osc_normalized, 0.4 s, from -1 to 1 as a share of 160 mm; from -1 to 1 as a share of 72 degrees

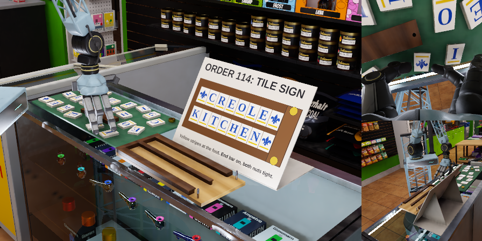R 394 255 29, 3 -6 -100, 52 -85 7, 44, tips 0 -35 158, 30 123 159, 0 32 160, -30 123 158. Camera 817 -1238 678, -7 92 -39, 100 8 1

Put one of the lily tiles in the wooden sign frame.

[0.000, -0.003, -0.055, 0.000, 0.000, 0.000, 0.42, 0.000, 0.000, 0.000, 0.000, 0.000, 0.000, 0.000, 0.000, 0.000, 0.000, 0.000, 0.000]
